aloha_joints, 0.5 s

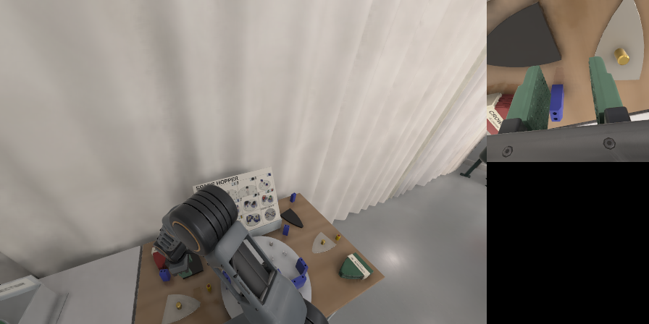R joints -34 36 112 -8 37 140, 406 217 939, -2 -12 -99, -99 15 0, 39. Torso joints 594. Base. Camera 22 132 1643, 78 -33 -54, -39 -92 0
[-0.601, 0.628, 1.948, -0.146, 0.654, 2.443, 0.41, 0.594, 0.000, 0.000, 0.000]

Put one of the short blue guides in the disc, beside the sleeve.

[-0.661, 0.865, 1.579, -0.014, 0.708, 2.510, 0.41, 0.594, 0.000, 0.000, 0.000]
